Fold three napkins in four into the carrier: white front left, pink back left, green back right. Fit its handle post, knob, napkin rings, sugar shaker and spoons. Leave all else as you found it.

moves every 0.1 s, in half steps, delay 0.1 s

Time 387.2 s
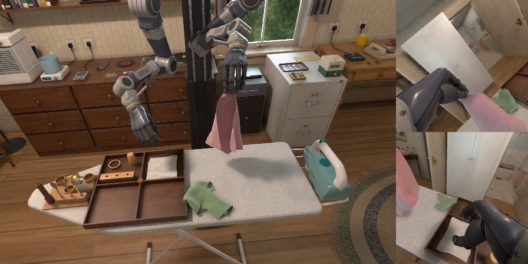C540 R456654432548588495511489401050t515514624i521579625m504580625r487580622l473582609e459622529 L524603428491588454518547586000t514457625i523449626m504448626r487453621l473451610e502601535

hold
hold
hold
L502498500500506500500
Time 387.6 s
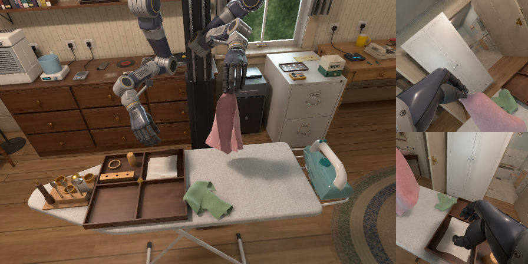C540 R456654432548588495511489401050t515514624i521579625m504580625r487580622l473582609e459622529 L524603428491588454518547586000t514457625i523449626m504448626r487453621l473451610e502601535

L503498495502514500500
L506498491502520500500
L506500489502526500500
L506500487504530499500
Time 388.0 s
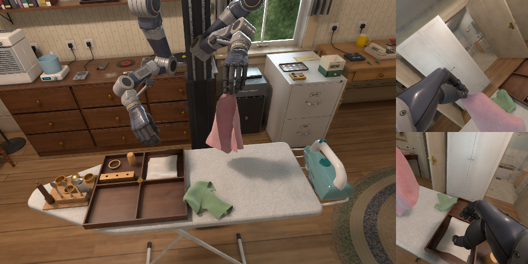C540 R455654432548588495511489401050t515514624i521579625m504580625r487580622l473582609e459622529 L524603427487589456526546585000t514457625i523449626m504448626r487453621l473451610e504605527

L507498486504530499500
L508498488502530500500
L506498491502528500500
L505498493502522500500
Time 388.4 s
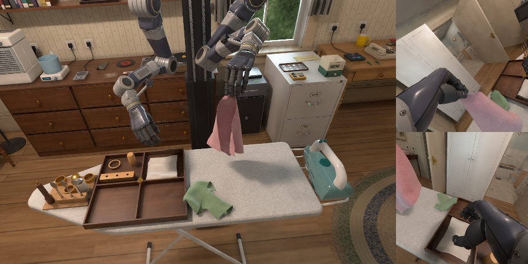C540 R456654432548588495511489401050t515514624i521579625m504580625r487580622l473582609e459622529 L525603423479590462545544578000t514457625i522449626m504448626r487453621l473451610e510610510

L503498495502516500500
L502498498500510500500
hold
hold
